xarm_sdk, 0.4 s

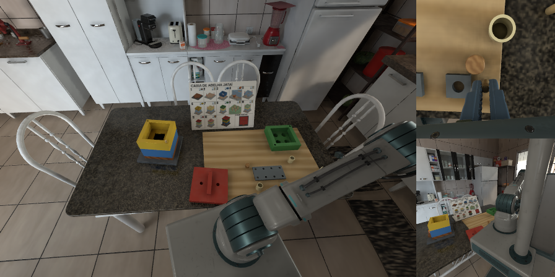R 145 -567 42, 14 -2 -99, -14 -99 0, 9. Base. Camera -4 125 838, 60 -21 -77, -33 -95 0
arm.set_servo_cartesian([145.4, -567.1, 41.7, 179.9, -7.9, -8.2])
arm.set_gripper_position(68)
base.move(0.0, 0.0, 0.0)

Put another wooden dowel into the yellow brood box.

arm.set_servo_cartesian([145.4, -566.9, 50.5, 179.9, -7.9, -8.2])
arm.set_gripper_position(0)
